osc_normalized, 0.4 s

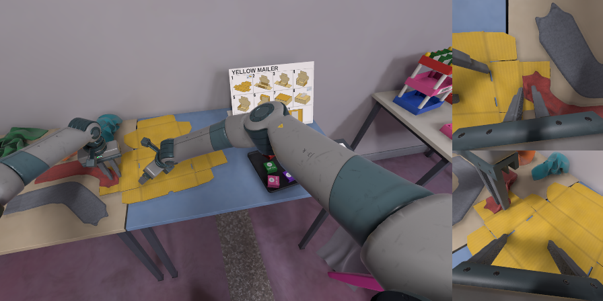R 738 162 800, 42 42 -80, 71 -70 0, 110. L 752 313 801, 8 2 -100, -21 98 0, 22. Base. Camera 133 -15 1513, 67 -15 -73, -21 -98 0

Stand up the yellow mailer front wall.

[0.000, 0.000, 0.000, 0.000, 0.000, 0.000, -0.72, 0.000, 0.000, 0.000, 0.005, 0.003, 0.008, 0.81, 0.000, 0.000, 0.000]
